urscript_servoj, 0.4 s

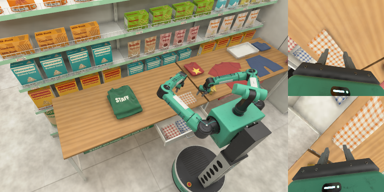R joints 86 46 -102 116 75 -67 106, 525 -158 912, 13 15 -98, 53 83 20, 47. L joints 97 18 -110 83 95 -71 -72, 655 46 951, 7 0 -100, 70 -72 6, 50. Torso joints 667. Base. Camera -305 938 2359, 56 -30 -77, -42 -90 4
servoj([1.5000, 0.8025, -1.7887, 2.0299, 1.3159, -1.1702, 1.8460]) # right
rq_move(145) # right
servoj([1.6890, 0.3099, -1.9192, 1.4487, 1.6543, -1.2377, -1.2508]) # left
rq_move(139) # left
set_torso([0.667])
set_base([0.000, 0.000, 0.0000])

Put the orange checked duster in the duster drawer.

servoj([1.5166, 0.7720, -1.8123, 2.0097, 1.3149, -1.1990, 1.6408]) # right
rq_move(136) # right
servoj([1.6613, 0.2067, -1.9019, 1.3240, 1.6987, -1.2785, -1.5462]) # left
set_base([0.000, 0.000, -0.0001])
